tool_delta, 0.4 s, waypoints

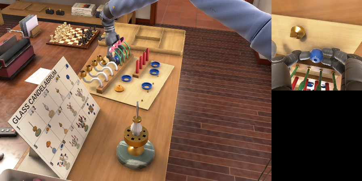R -91 841 1434, 20 96 -19, 34 11 93, 31, tips 0 -30 159, 15 23 160, -15 24 160. Base. Camera 861, 2 59 80, 100 -3 0

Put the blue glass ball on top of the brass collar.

R501500496500500500485t500508497i500493498m500494498 B500500501
